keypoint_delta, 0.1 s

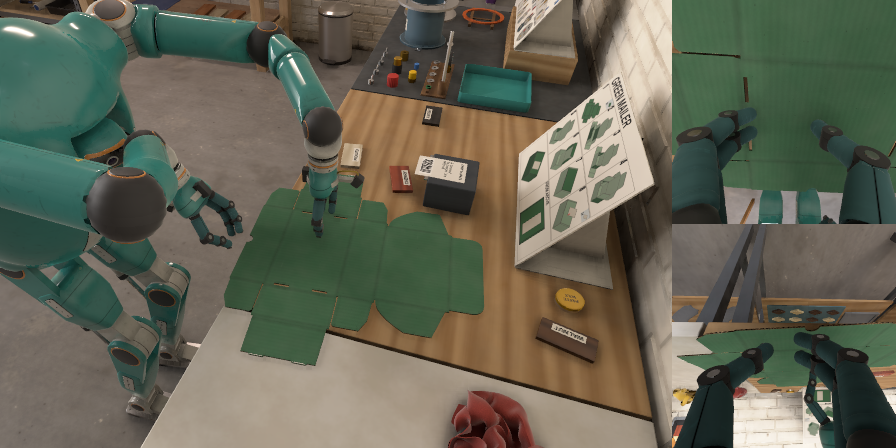R -211 693 679, 56 82 -11, 20 0 98, 22, tips 0 -20 145, 12 19 147, -12 19 147. L -18 705 745, 0 100 0, -20 0 -98, 59, tips 0 39 145, 12 -38 146, -12 -38 146. Base. Camera 742, 1 70 72, 100 -1 0

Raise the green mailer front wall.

R514500497500500500500500500t500500500i500500500m500500500 L514500497500500496502500504t500500500i500500500m500500500 B487500499
